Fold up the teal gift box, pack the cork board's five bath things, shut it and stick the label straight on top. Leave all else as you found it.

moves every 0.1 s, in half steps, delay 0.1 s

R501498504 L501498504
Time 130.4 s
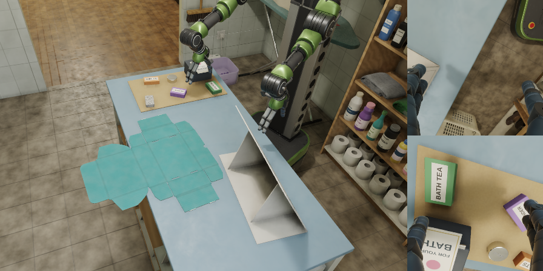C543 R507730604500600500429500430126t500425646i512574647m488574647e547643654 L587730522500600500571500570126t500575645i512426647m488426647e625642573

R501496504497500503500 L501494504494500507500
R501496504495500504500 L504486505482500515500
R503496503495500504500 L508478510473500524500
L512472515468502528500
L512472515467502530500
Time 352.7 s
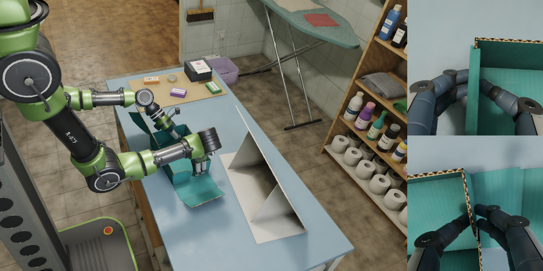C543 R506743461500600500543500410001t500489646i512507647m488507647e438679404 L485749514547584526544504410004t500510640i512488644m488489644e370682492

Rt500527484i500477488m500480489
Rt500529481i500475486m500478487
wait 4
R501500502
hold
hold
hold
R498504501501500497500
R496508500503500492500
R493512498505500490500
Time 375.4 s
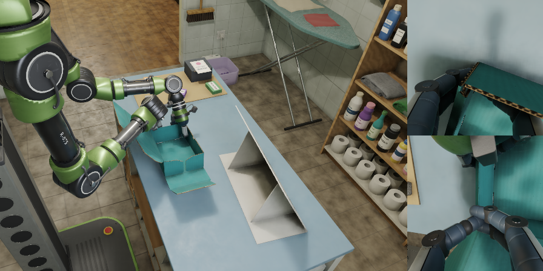C543 R462728507505594534542529414000t500504640i512501644m488506643e422682400 L487749515499600503554503416002t500506640i512490646m488485648e397678501

R499526498
R503522490
R505516485
R506514483 Lt500480489m500533481
R506514487
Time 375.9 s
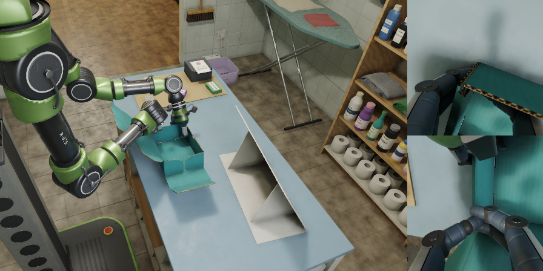C543 R462732507505594534542529414000t500504640i512501644m488506643e422682399 L487749515499600503554503416002t500506640i512490646m488485648e397678501

R505514490
R503514497
R501512497
R500508500
hold
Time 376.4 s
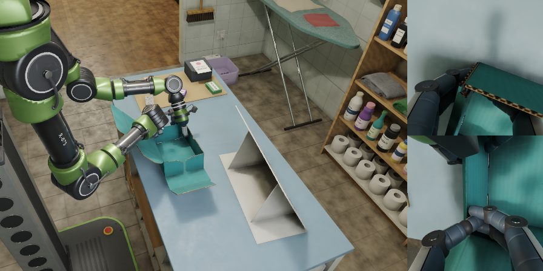C543 R463735505505594534542529414000t500504640i512501644m488506643e421682398 L487749515499600503554503416002t500506640i512490646m488485648e397678501

hold
hold
R499482503
R498464507
R493452516
R489456521 Lt500480490m500533480
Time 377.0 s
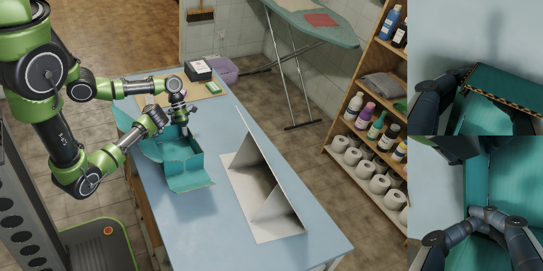C543 R463734506505594534542529414000t500504640i512501644m488506643e421682399 L487749515499600503554503416002t500506640i512490646m488485648e397678501

R485472523
R485488523
R489506517
R497520508
R500526500
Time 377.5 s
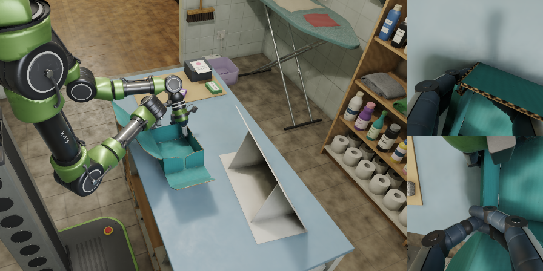C543 R461728510505594534542529414000t500504640i512501644m488506643e422681401 L487749515499600503554503416002t500506640i512489647m488485648e397678501

R501526497
R500524496
R500524494 Lt500481491m500534480
R500528494
R500530494
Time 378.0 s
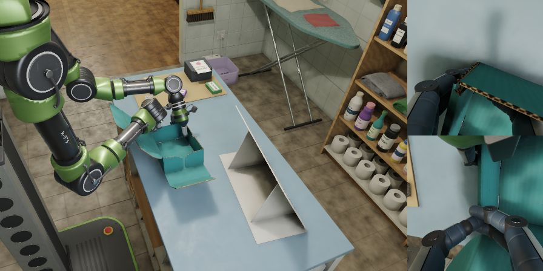C543 R461732510505594534542529414000t500504640i512501644m488504641e423681401 L487749515499600503554503416002t500506640i512489647m488485648e397678501

R500530496t500515491i500485492m500492498
Rt500512494i500488494m500495500
Rt500509496i500491496m500498501
Rt500506498i500493497m500501502
R499530496t500502500i500496499m500504504
Rt500499502i500499500m500507505
Rt500497502i500501500m500509506
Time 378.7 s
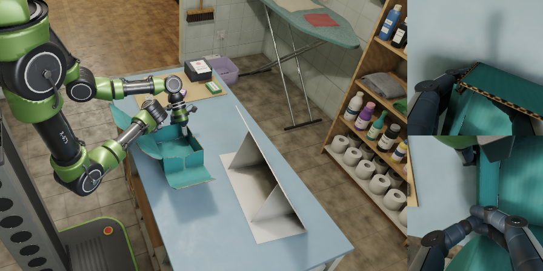C543 R461733510504594535542530414000t500502641i512501645m488503640e423681401 L487749515499600503554503416002t500506640i512489647m488485648e398678501

hold
Rt500499501i500501500m500509506 Lt500486495i500513495m500530483
Rt500500501m500508506 L496510500t500491498i500509497m500526486
Rt500501500i500499500 Lt500494499i500506498m500523488
Rt500500501i500500501 Lt500496499i500505498m500521489
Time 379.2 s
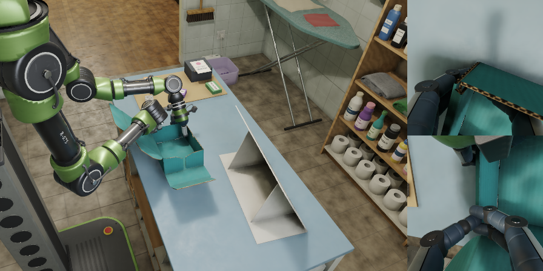C543 R461733510505594535542530414000t500500642i512501644m488502639e423681401 L487749515499600503554503416002t500507641i512489647m488485648e398678501

Rt500499501i500501500m500509506 Lt500497500i500503499m500519491
Ri500501500 Lt500497500m500518492
Lt500498500i500502499m500517493
Li500501499m500516493
hold
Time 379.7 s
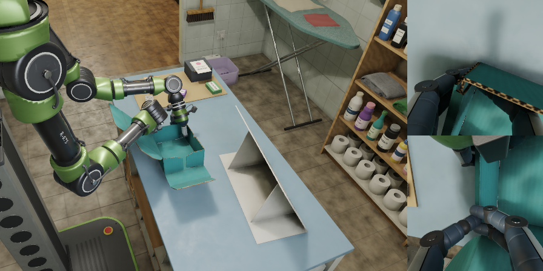C543 R461733510505594535542530414000t500500642i512501645m488503640e423681401 L487749515499600503554503416005t500509643i512489647m488486647e398678501

Li500501500m500515494
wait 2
R499530496 Lm500514494
R500532494
R502534489
R505532485 L499506496
R507532480 L499504496
R508530477
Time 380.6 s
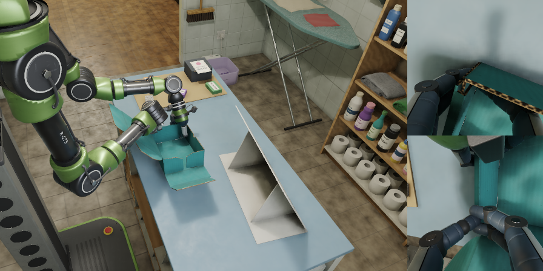C543 R462733509504593535542530415000t500499642i512501644m488502640e422682401 L487749515499600503554503416005t500510643i512489647m488486647e398678501

R508530476 L499502496
R509530475 L500502494i500506497m500512496
hold
R508532482 L499502496
Lt500494498i500503499m500511496
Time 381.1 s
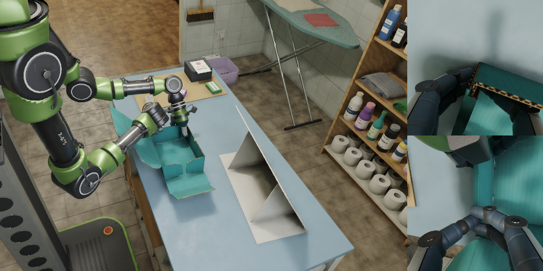C543 R463733507504593536542531415000t500498642i512501645m488501640e422682399 L487749515499600503554503416005t500511644i512491646m488487647e398678501

hold
hold
hold
hold
Rt500502501i500499500m500508505 Lt500489495i500503498m500512495
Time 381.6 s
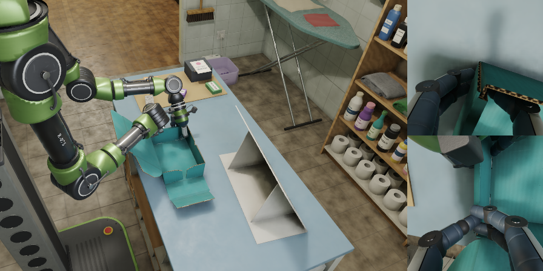C543 R463733505504593536542531415000t500499642i512501645m488502640e421682399 L487749514499600503554503416006t500512644i512491646m488487647e398678501

Lt500480489i500511495m500519491
Rt500504500i500498499m500507504 Lt500472482i500517491m500526487
hold
Rt500505499i500497498m500505504 Lm500526487
Li500516492
Rt500506498i500496497m500504503
Lt500473483
Rt500508497i500495497m500503503
hold
Rt500509496i500494497m500502502 L498500501t500485493i500508497m500514495
L498496501t500501500i500501500m500501500
R501524497t500511495i500493496m500500501 L496494501t500502500i500499500m500499500
R499506498 L496490501t500502500i500497500m500497500
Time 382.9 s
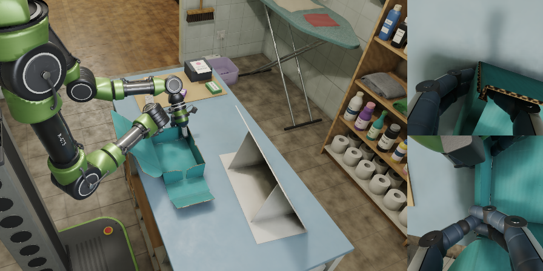C543 R463733505504593536542531415000t500500641i512500644m488503640e422682399 L487749514498600503554503416005t500511643i512492645m488487647e398678501

R499488498496500500500t500512495i500492496m500499502 L498490501t500502499i500496499m500496499
R499470498494500500500i500491495m500498501 Lt500508500i500489500m500491499
R503454492492498501500t500511494i500490495m500497500 Lt500516501i500484501m500487500
R509448484493498503500t500512493i500488494m500494498 Li500485502
R511458479493498503500i500487493m500493497 Lt500508501
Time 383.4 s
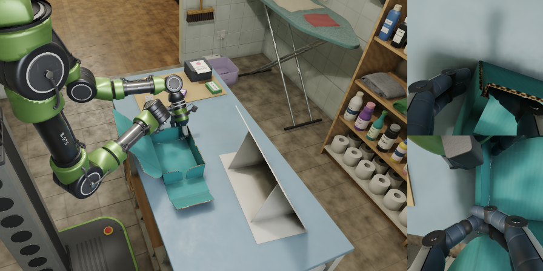C543 R464729505503595532542528414000t500503641i512501645m488505643e422682399 L487748515498600502554503416023t500521644i512483645m488479646e397678501

Rt500513492i500486493m500492497 Lt500502501
Rt500513492
Rt500514491i500485492m500491496 Li500499500
Rt500515491i500485492 Li500499500
Rt500515490i500484491m500490495
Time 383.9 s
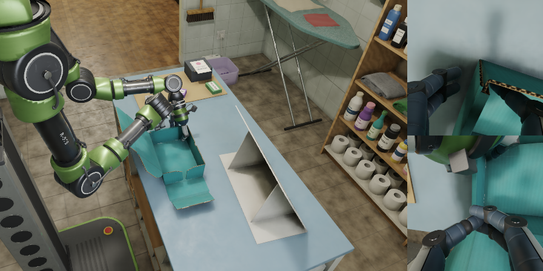C543 R465724502502596529543526413000t500503641i512501645m488504643e423682400 L487748514498600503554503416039t500529645i512473647m488472647e397678501

Rt500516489i500483491
Rt500516489m500489495
R510490481t500517488i500482490 L497486497497514497500
R532476451m500488494 L491460495490536495500
R555462421t500518487i500481489m500488494 L489428494484546493500
R570460399t500519487m500487494 L490402495479534491500
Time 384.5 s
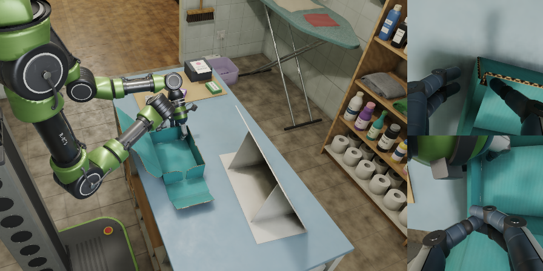C543 R468722498502596529543526413000t500504641i512500645m488504642e422682399 L486744514500600500545500411039t500529646i512473647m488472647e397678501

R578462392505502502500t500516489i500484491m500490495 L496394484479516491500
R582470391514504503500t500502497i500496496m500498499 L506400466477504490500
R584478392521508505500t500487503i500509501m500507503 L514420443475500491500t500498500i500502500m500501500
R588484390526510505500t500477504i500522502m500519504 L525442426474500489500t500493498i500506499m500505499
R588490390527510504500t500483505i500513503m500510504 L528474418474500489500t500497499i500503499m500502499
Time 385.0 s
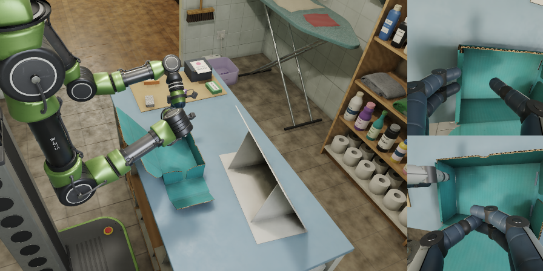C543 R484715477501593537540534415000t500500641i512503644m488505643e419682394 L487725507506598484535482408038t500528645i512473647m488473647e396678502

R588492390529510504500t500479504i500518502m500515503 L528512418473500487500t500501500i500500499m500501500
R584496392529510504500t500492501i500506500m500505500 L526548423477500490500t500501500i500501500m500500501
R584500392529512504500t500487500i500512500m500512500 L522572436t500494499i500505499m500504499
R581508389527512504500t500495500i500505500m500505500 L518586448t500498500i500501500m500501500
R576520387527510504500t500488500i500512500m500512500 L511596463t500490498i500507499m500508498
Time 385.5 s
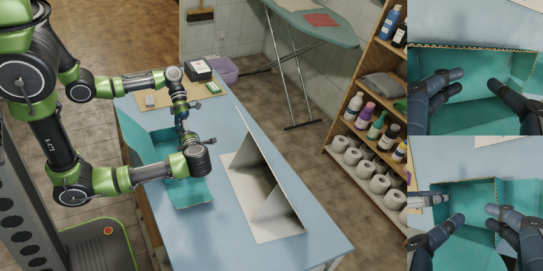C543 R501714454502583556532553421031t500475645i512523647m488523646e421682393 L493731491512594469533466412029t500523644i512478646m488476646e397678500

R569532385527510504500t500483500i500517500m500517500 L508594476t500503501i500498501m500499501
R563542387523508504500t500476500i500524500m500524500 L504580488
R550538408516506502500t500473500i500527500m500528500 L500562496i500496501
R529524443509504501500t500473500i500527500m500529500 L497548499
Rt500480499i500520499 L496532501
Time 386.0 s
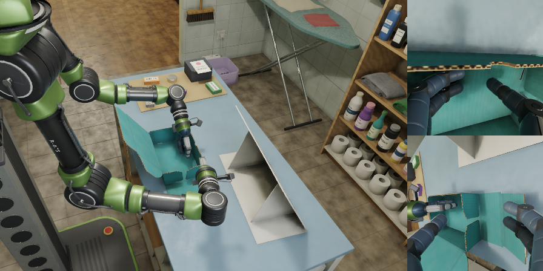C543 R515720432503572570526567430086t500447646i512551647m488551647e431681391 L494748487512594468533466412031t500525645i512477646m488476647e401677500

Rt500489499i500512499
L496516500i500496502
Li500494503m500494503
Li500492503m500492503
Li500491504m500490504
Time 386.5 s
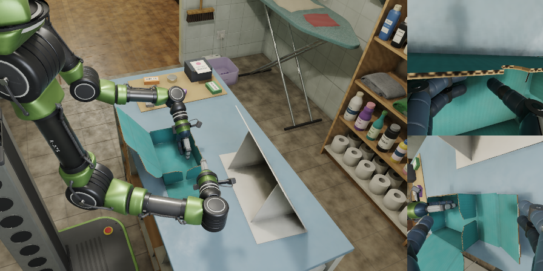C543 R515721431504571570526567430117t500433645i512566646m488567647e433681390 L494749488513594469533466412026t500525645i512482644m488482644e402676500

R500500500 Li500489504m500489504
Li500488504m500488504
Li500488504m500487504
R503500501 Li500487504m500487504
Li500486504m500486505
Li500485504m500485505
Li500485504m500484505
Li500484504m500484505
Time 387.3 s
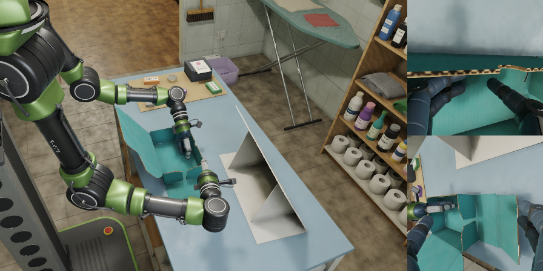C543 R516721431504571570526567430117t500433645i512567646m488567647e433681390 L494749487513594469533466412028t500525645i512479645m488480645e402676500

Li500484504m500483505
R499504503 Li500483504
R501526502 Li500483504m500482504
R501552502498498501500 Li500482504m500482504
R500572504 Li500482504m500481504
R498576507 Li500481504
R498570511 Lm500480505
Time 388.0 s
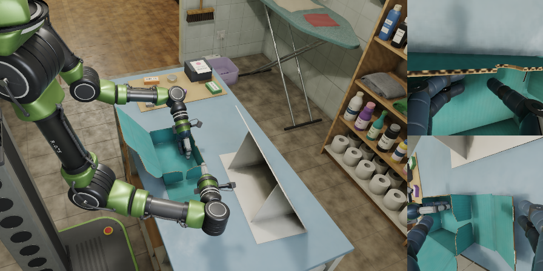C543 R516728431503572570526567430117t500433645i512567646m488567647e435680390 L495748487513594469533466412029t500525645i512478646m488478646e402676500

R496556517 Lm500480504
R486536540 Li500480503
R471518567 Li500480503m500479504
R461506588
R463500592 Li500480503m500479504
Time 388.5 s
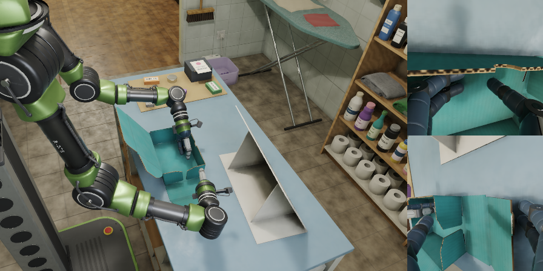C543 R514738436503572570526567430117t500433645i512567646m488567647e436680391 L495748487513594469533466412030t500525645i512477646m488478646e402676500

R467500586
R473498575503500501500 Li500479503m500478503
R482488552505500502500m500499500
R488472530510500505500i500497501
R493456516520502507500m500496500 Li500479503m500478504
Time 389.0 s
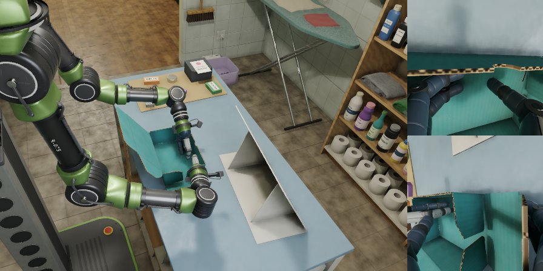C543 R508738453503572570526567430120t500433645i512570645m488570646e430681393 L495748487513594469533466412031t500525645i512477647m488477646e402676500

R495446510530502512500i500496502m500496501
R495444510540502514500i500495502m500496501
R497448510547504516500
R495456510552506516500i500496501m500496501
R496466512553508516500 Lm500478504
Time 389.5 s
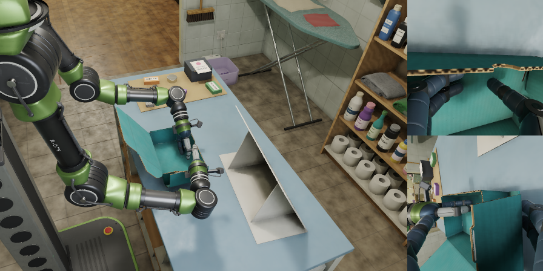C543 R506727456499552585519584449118t500433645i512567647m488568646e431681393 L495748487513594469533466412031t500525645i512476647m488477646e402676500

R496476512550512513500 Li500479503
R495484510545514510500t500505500i500497499m500497501 Lm500477504
R497502508531516507500t500506500i500491499m500498501
R499516503519514503500t500509500i500490499 Lm500477503
R500528500509512501500t500513500i500489500
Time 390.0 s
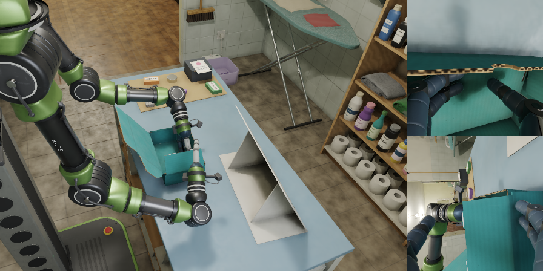C543 R506722457504523597509597477109t500437645i512559647m488568646e433681393 L495748487513594469533466412031t500525645i512476647m488477646e402676500

R501530497504512499500t500513500i500488500
R501530497502512499500t500513500i500488500
R501528497501512497500t500512500i500488500 Li500478502
R500526500501510497500t500512500i500488500
R500522500501508497500t500512500i500488500 Lm500476503
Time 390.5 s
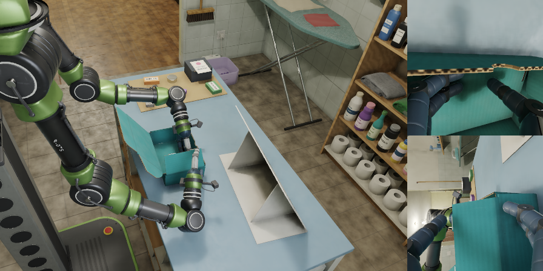C543 R506728456512520597508597479085t500454645i512544646m488567647e434681393 L495748487513594469533466412032t500525645i512476647m488476646e402676500

R501516502t500501500i500499500m500499500 Li500479503
Rt500508499i500494499m500489501
Rt500520496i500486498m500478502
Rt500532490i500475494m500469501
Rt500531488i500473493m500469499
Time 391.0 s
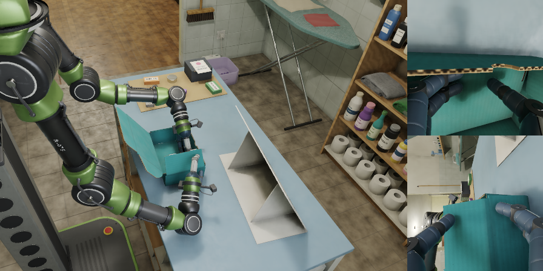C543 R507731456516519597508597479062t500468645i512534646m488559648e435680393 L495748487513594469533466412032t500525645i512475646m488476646e402676500

Rt500522491i500480494m500470497
Rt500479508i500515505m500487499
Rm500492499 Li500481503
R498498505t500477509i500516506m500490499
R498496505501496502500t500484502i500513501m500498499
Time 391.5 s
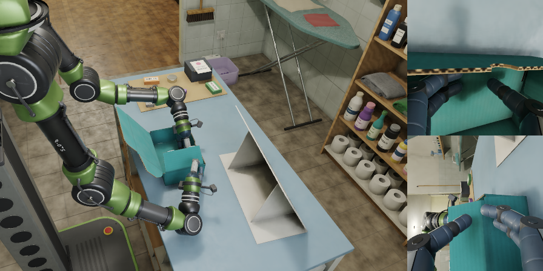C543 R507731455516520597508597479031t500480643i512522645m488533647e435680393 L495748487513594469533467412033t500525645i512475646m488475646e402676500

R498492507499494503500t500490500i500510500m500501499
R498492507499492503500i500509500m500502499 Li500482504
R497496508498494501500m500503500
R494498513481490497500
R493500520458482491500 Li500482504
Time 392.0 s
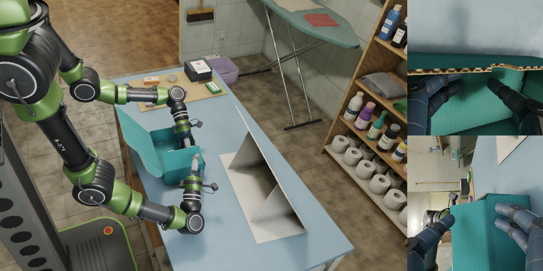C543 R507730456512521597508597478056t500463645i512536647m488535646e435680393 L495748487513594469533466412033t500525645i512475647m488476646e402676500

R489502528437476488500m500501501 Li500483504m500478504
R491502532430474486500m500502501
R490504530428478487500
R493506526433482488500 Lm500478503
R497506519451490491500 Li500483503
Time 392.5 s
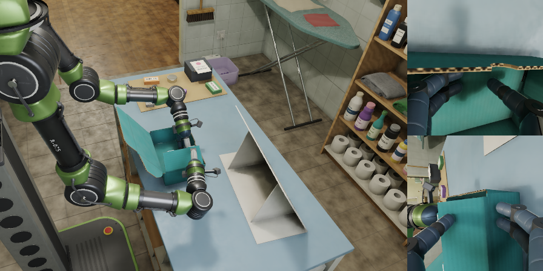C543 R505731460501556583521581445058t500463645i512537647m488537647e429681394 L495748487513594469533467412032t500525645i512475647m488476647e402676500

hold
Rt500499501 Li500483503
R501500502
hold
hold
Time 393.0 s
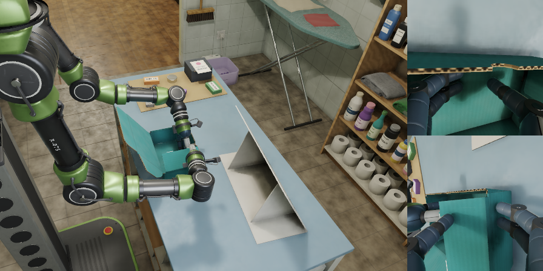C543 R504732462500572569526567430059t500462646i512537647m488537647e428681394 L495748487513594469533467412032t500525645i512475647m488476647e402676500

hold
Li500484503
hold
R501502504 Lm500477502
Rt500500499 Li500484502
Rt500501499
hold
R499500503
hold
R498502505490500497500
R496508512471498492500m500499500 Lm500477503
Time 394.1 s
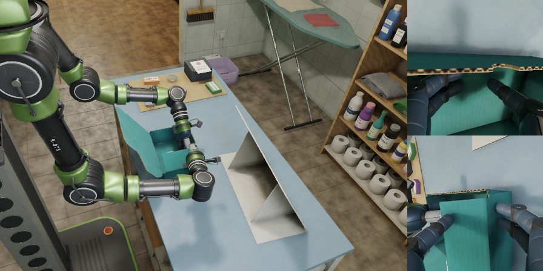C543 R505732462500572569526567431058t500462645i512537647m488538647e428681394 L495748487513594469533466412032t500525645i512475646m488476646e402676500

R494512517451496485500 Li500485503
R495514519440496483500
R495516519436498480500t500500501
R496518517436498480500
R495520515438498479500t500504500i500497500m500497500 Li500485504
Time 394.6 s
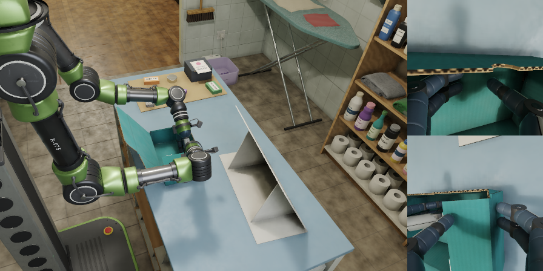C543 R504734464505590544532540414058t500462645i512537647m488537647e426682395 L495748487513594469533466412032t500525645i512475646m488476646e402676500

R497518510441500482500t500518497i500487498m500487498
R500516506447500484500t500523494i500482496m500482496 Lm500477504
R501514502453500489500t500531489i500475493m500475493
R502512499462500491500i500476493m500476493
R502512499470500495500t500519493i500471491m500472491
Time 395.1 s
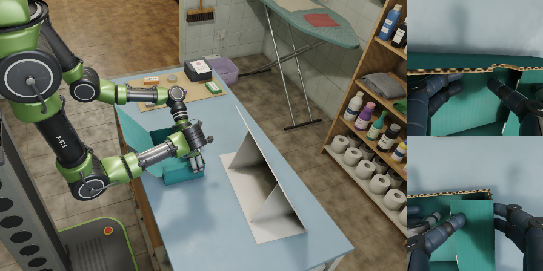C543 R504739464517599502535496406023t500486639i512526645m488526645e429681400 L495748487513594469533467412033t500525645i512475647m488475647e402676500

R503512497480500499500t500511497i500473491m500474491 Li500486503
R502514495490500506500t500509499i500475492m500476492 Li500487503
R503518492498502511500i500476492m500477492
R506522489507502517500t500511497m500479492 Lm500479503
R508526486510500520500t500511496i500479492 Li500488503
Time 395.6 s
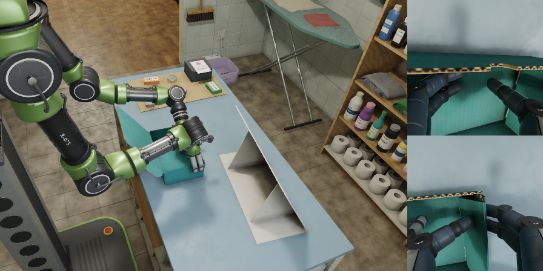C543 R505740462516598491534486407009t500491639i512517644m488517644e431680402 L495748487513594469533467412033t500525645i512475647m488475647e402676500

R507530484510500520500t500515492i500483493m500483493
R508532486507500517500 Lm500479503
R505530490504500511500
hold
Li500488502
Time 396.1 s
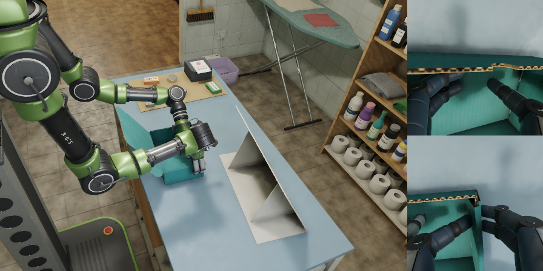C543 R505741461506600498535496406005t500490639i512513642m488512642e435680402 L495748487514594469533466412032t500525645i512476647m488476647e402676500

hold
hold
R507520495498500505500
R509520496497500510500t500510497i500492499m500492498
R511526496495500509500t500505499i500496500m500496499
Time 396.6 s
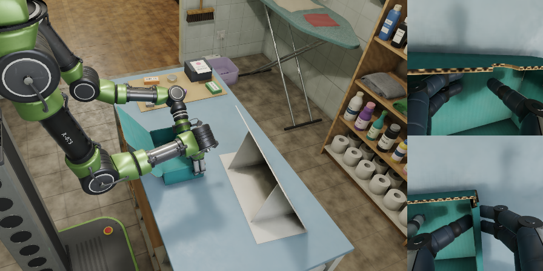C543 R505741461505600498535496406004t500491639i512511641m488511642e435680402 L495748487513594469533466412032t500525645i512476647m488476647e402676500

R509534496t500503501i500498501m500499501
R507538497494500502500t500502501i500500501m500501501
R503534497496500500500t500501500i500501501m500502501
R501528497t500506499i500498501m500499501
R500520496497500499500t500506499i500498500 Lm500478503
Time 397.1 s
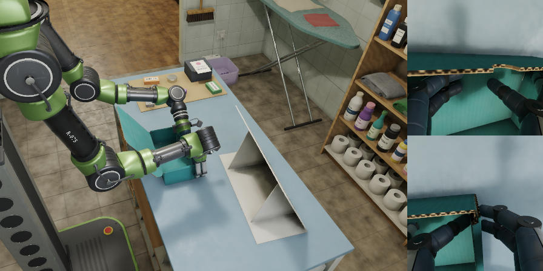C543 R507746461502600494535494407008t500487642i512512643m488512643e438679404 L495748488513594469533466412032t500525645i512476647m488476646e402676500

Rt500504500
Rt500504500m500498500
Ri500498500
Rt500505499
Ri500498500 Lm500478503
hold
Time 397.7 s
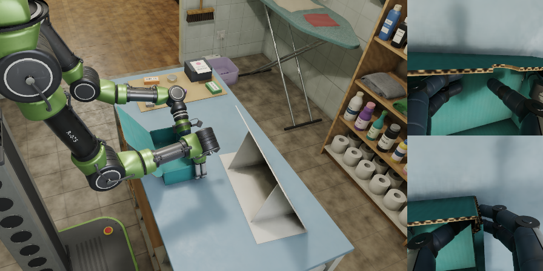C543 R507748461502600493535492407008t500487643i512512644m488511644e438679405 L495748487513594469533467412032t500525645i512476647m488476646e402676500

hold
L495498498i500489503
L493472498t500497500i500498502m500493503
L486440501t500496500i500504500m500502501
Rt500506499 L479414506501500497500t500492500i500513498m500513498
Ri500497500m500497500 L471398503502498495500t500491500i500515498m500518497
Ri500496499 L465396492505498491500t500494498i500507498m500508497
